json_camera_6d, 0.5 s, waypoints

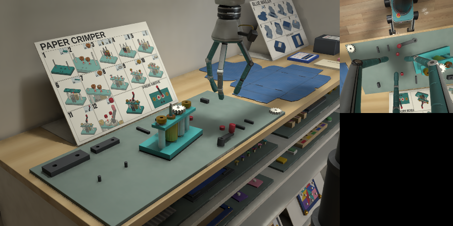R 153 -61 1032, 0 91 40, -99 7 -15, 54, tips 0 -33 199, 29 17 199, -29 17 199. Base. Camera 485, -1 -92 -40
{"arm": {"position": [0.153, -0.061, 1.032], "rotation": [0.164, 0.399, -0.902, -0.986, 0.071, -0.148], "gripper": 0.054, "thumb": [0.000, -0.033, 0.199], "index": [0.029, 0.017, 0.199], "middle": [-0.029, 0.017, 0.199]}, "base": [0.000, 0.000, 0.000]}

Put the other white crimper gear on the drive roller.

{"arm": {"position": [0.294, -0.053, 1.132], "rotation": [0.715, 0.275, -0.643, -0.699, 0.295, -0.651], "gripper": 0.054, "thumb": [0.000, -0.033, 0.199], "index": [0.029, 0.017, 0.200], "middle": [-0.029, 0.017, 0.199]}, "base": [0.000, 0.000, 0.000]}
